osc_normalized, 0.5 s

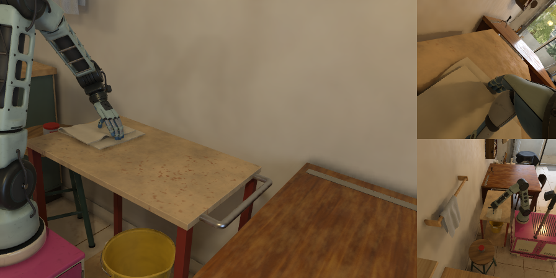R 696 8 816, 0 7 -100, 0 -100 -7, 81, tips 13 -17 100, 18 95 101, 3 96 102, -11 96 99, -23 92 83. Camera -99 -902 1304, 79 48 -38, 55 -83 10

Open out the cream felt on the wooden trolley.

[-0.002, 0.001, -0.008, 0.000, 0.000, 0.000, -1.00, -0.005, 0.041, 0.017, -0.001, 0.000, 0.001, 0.001, -0.009, 0.003, 0.000, -0.020, 0.010, -0.001, -0.011, 0.013]
